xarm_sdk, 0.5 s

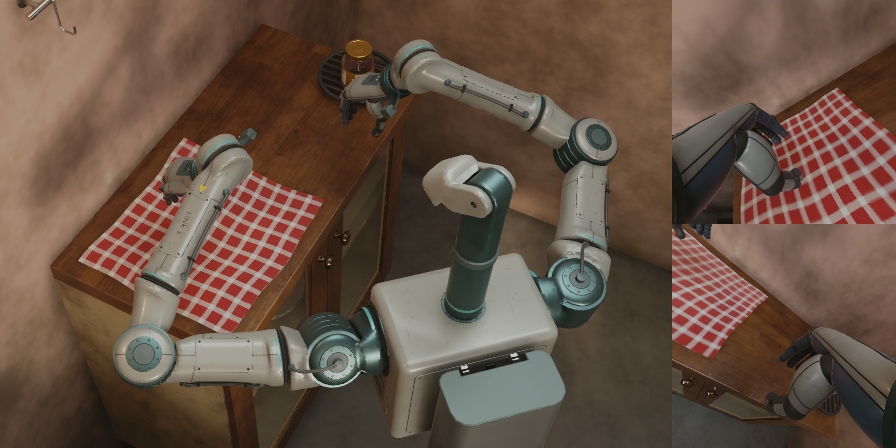R 553 13 1037, 0 0 -100, 75 66 0, 50, tips 15 15 122, 21 80 123, 4 80 123, -12 81 119, -27 82 106. L 476 351 1021, 13 -13 -98, -67 -74 1, 50, tips 15 -15 122, 21 -80 123, 4 -80 123, -12 -81 120, -28 -83 106. Camera -656 421 2358, 59 -18 -79, -27 -96 1
right.set_servo_cartesian([552.6, 13.1, 1037.2, -179.8, -0.1, 131.2])
right.set_gripper_position(454)
right.move_thumb(14.6, 15.3, 121.8)
right.move_index(21.1, 79.9, 123.2)
right.move_middle(4.1, 80.1, 122.9)
right.move_ring(-12.4, 80.9, 119.4)
right.move_little(-27.5, 81.7, 106.4)
left.set_servo_cartesian([475.8, 351.4, 1021.0, 179.4, -10.2, -42.0])
left.set_gripper_position(453)
left.move_thumb(14.7, -15.5, 121.9)
left.move_index(21.0, -80.2, 122.8)
left.move_middle(4.1, -80.1, 122.8)
left.move_ring(-12.3, -81.2, 119.7)
left.move_little(-28.1, -82.5, 106.2)

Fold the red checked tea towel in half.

right.set_servo_cartesian([576.3, 126.5, 1012.8, -180.0, 0.1, 135.1])
right.set_gripper_position(456)
right.move_thumb(14.6, 14.6, 122.0)
right.move_index(21.1, 80.1, 123.2)
right.move_middle(4.1, 80.4, 123.0)
right.move_little(-27.5, 82.2, 106.3)
left.set_servo_cartesian([423.2, 408.3, 1004.3, 179.8, -3.0, -42.8])
left.move_thumb(14.6, -15.4, 121.9)
left.move_index(21.0, -79.5, 123.0)
left.move_middle(4.1, -79.8, 123.1)
left.move_ring(-12.3, -81.0, 119.7)
left.move_little(-28.0, -82.6, 106.6)
